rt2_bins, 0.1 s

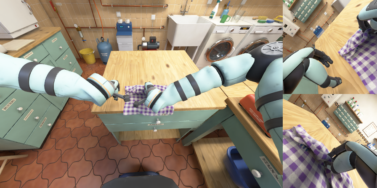R 575 -60 839, 37 1 -93, 93 0 37, 0, tips 15 39 102, 19 47 105, 4 43 104. L 522 94 891, 14 0 -99, -99 -1 -14, 40, tips 13 -13 104, 18 -65 105, 3 -66 105. Base. Head -3 34. Camera 220 -4 1245, 64 -4 -76, -5 -100 1

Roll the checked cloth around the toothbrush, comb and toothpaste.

0 131 128 128 128 128 128 255 128 128 128 128 128 128 128 128 128 128 128 128 128 128 128 129 128 128 128 128 128 128 128 128 128 128 128 128 128 128
